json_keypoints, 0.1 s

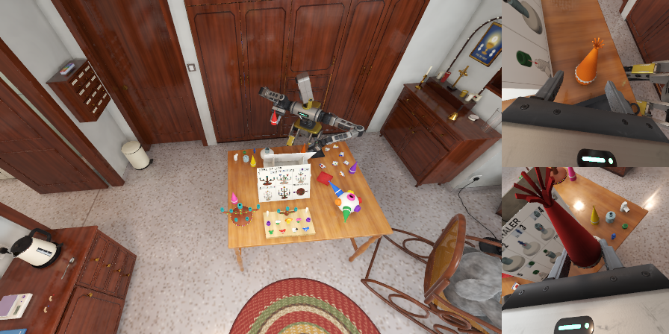R 463 -125 353, 71 0 -71, 0 -100 0, 52. L 349 199 88, 18 -68 -71, -97 -24 -2, 78. Base. Camera 1775 597 1517, -51 -39 -77, -57 82 -4
{"right": {"points": [378.4, -125.5, 437.9, 463.4, -89.4, 353.3, 463.5, -161.3, 353.3]}, "left": {"points": [327.3, 280.9, 173.3, 302.0, 187.4, 87.2, 396.7, 210.9, 89.3]}, "base": [0.0, 0.0, 0.000]}

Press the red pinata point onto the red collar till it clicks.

{"right": {"points": [378.3, -125.4, 437.9, 463.4, -94.2, 353.3, 463.4, -156.4, 353.3]}, "left": {"points": [324.1, 272.1, 154.9, 297.5, 177.2, 70.9, 392.3, 200.1, 71.6]}, "base": [-0.1, 0.0, 0.000]}
